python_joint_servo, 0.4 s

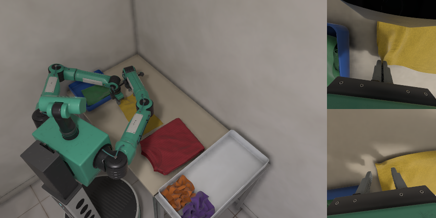R joints 85 -12 -95 43 -91 83 73, 687 146 54, 0 0 -100, -31 -95 0, 50. L joints 85 41 -97 105 -96 81 -133, 560 174 44, -1 -1 -100, -31 -95 1, 3. Torso joints 606. Base. Camera -299 -758 1543, 52 33 -79, 54 -84 0
right.servo_j([1.476, -0.211, -1.656, 0.746, -1.590, 1.452, 1.273])
right.gripper.move(0.050)
left.servo_j([1.477, 0.712, -1.687, 1.833, -1.681, 1.417, -2.319])
left.gripper.move(0.003)
torso.move(0.606)
base.move(0.000, 0.000, 0.000)

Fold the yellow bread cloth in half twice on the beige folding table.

left.servo_j([1.444, 0.712, -1.703, 1.823, -1.715, 1.388, -2.321])
left.gripper.move(0.000)
